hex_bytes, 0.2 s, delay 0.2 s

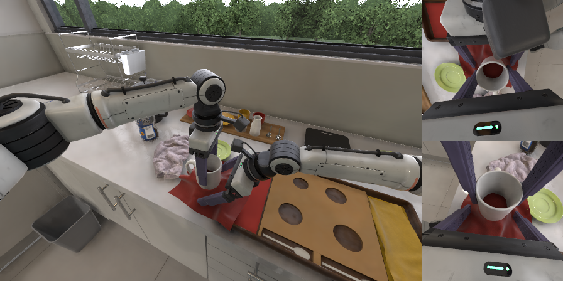R 3 448 329, -61 74 28, 41 0 91, 127. L -9 388 336, 0 100 0, -32 0 -95, 78. Base. Head -3 39. Camera 466, 0 63 78, 100 0 0

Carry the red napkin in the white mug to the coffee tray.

8008008008008008000088038027EB80080080078B800800800800800
